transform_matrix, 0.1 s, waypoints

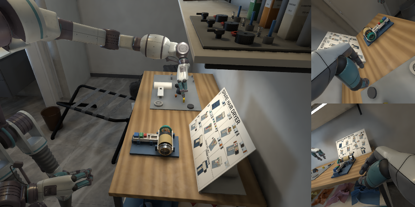R 384 4 68, 8 86 -50, 97 5 25, 6, tips 22 45 153, 30 71 155, 6 71 154. L 598 668 137, 19 2 -98, -30 95 -4, 23, tips 21 -28 153, 22 -88 155, 9 -54 93. Base. Camera 817 -338 728, -31 77 -56, 92 38 2
right matrix: -0.241 0.967 0.081 0.384 0.501 0.053 0.864 0.004 0.831 0.249 -0.498 0.068; gripper: 0.006; thumb: 0.022 0.045 0.153; index: 0.030 0.071 0.155; middle: 0.006 0.071 0.154
left matrix: -0.933 -0.304 0.193 0.598 -0.306 0.952 0.017 0.668 -0.189 -0.043 -0.981 0.137; gripper: 0.023; thumb: 0.021 -0.028 0.153; index: 0.022 -0.088 0.155; middle: 0.009 -0.054 0.093
base: 0.000 0.000 0.000

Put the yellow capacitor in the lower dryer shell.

right matrix: -0.243 0.967 0.079 0.384 0.501 0.055 0.864 0.003 0.831 0.249 -0.498 0.067; middle: 0.006 0.071 0.155
left matrix: -0.937 -0.314 0.157 0.605 -0.318 0.948 -0.002 0.757 -0.148 -0.051 -0.988 0.137; gripper: 0.022
